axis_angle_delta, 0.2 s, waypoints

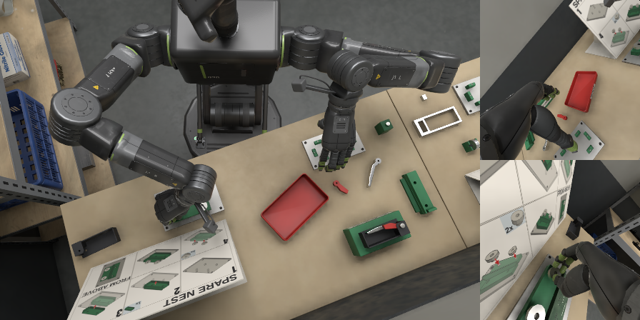R 508 -138 58, -1 0 -100, 43 -90 0, 10, tips 16 37 122, 27 63 125, 6 61 125, -10 43 56, -22 41 51. L 339 254 203, 0 0 -100, -100 -2 0, 96, tips 15 12 123, 21 -106 124, 4 -106 125, -13 -107 122, -28 -104 102. Base. Camera 574 45 1009, -23 0 -97, -1 100 0

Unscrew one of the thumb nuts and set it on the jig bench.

right position: 0.1 0.1 -0.3; rotation: 0.00 0.01 1.00 9.5; gripper: 0.0; thumb: 0.7 4.1 -2.6; index: -0.7 -2.8 -1.2; middle: -0.1 -2.3 -1.4; ring: 0.0 0.0 0.0; little: 0.0 0.0 0.0
left position: 0.1 0.0 0.0
base: 0.0 0.0 0.0
